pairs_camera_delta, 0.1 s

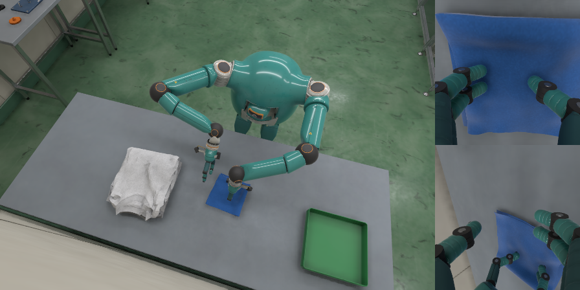R -53 146 1192, -19 90 38, 21 -34 91, 64, tips 0 -41 145, 12 40 147, -12 40 147. L 80 233 1235, -1 47 88, -40 81 -43, 50, tips 0 34 145, 12 -33 147, -12 -33 146. Base. Camera 1218, 1 -47 -88

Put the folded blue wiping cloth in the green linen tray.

R: position x=+0 y=+0 z=+0 grip=+1 thumb thumb_x=+0 thumb_y=+0 thumb_z=+0 index index_x=+0 index_y=+0 index_z=+0 middle middle_x=+0 middle_y=+0 middle_z=+0 | L: position x=+2 y=+2 z=+0 rotation rx=-0.1 ry=+1.9 rz=+3.6 grip=+1 thumb thumb_x=+0 thumb_y=+0 thumb_z=+0 index index_x=+0 index_y=+0 index_z=+0 middle middle_x=+0 middle_y=+0 middle_z=-1
